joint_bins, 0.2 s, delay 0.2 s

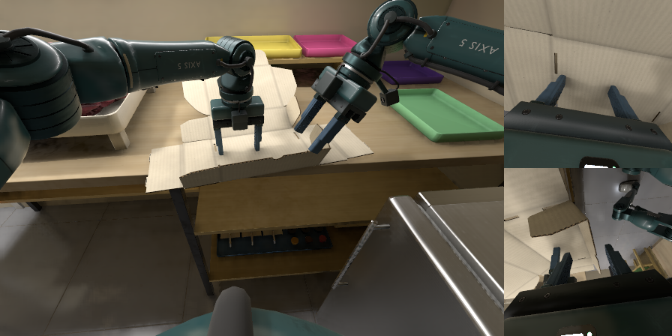R joints 102 47 -91 92 -57 80 -55, 473 -143 98, -9 49 -86, -98 -17 0, 62. L joints 104 0 -110 54 -67 82 -123, 558 -5 15, 1 0 -100, 11 -99 0, 80. Torso joints 260. Base. Head -4 42. Camera 111 -6 345, 74 -5 -67, -7 -100 0

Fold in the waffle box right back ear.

124 128 127 130 125 123 128 143 128 128 128 128 128 128 128 209 128 128 128 128 128 128
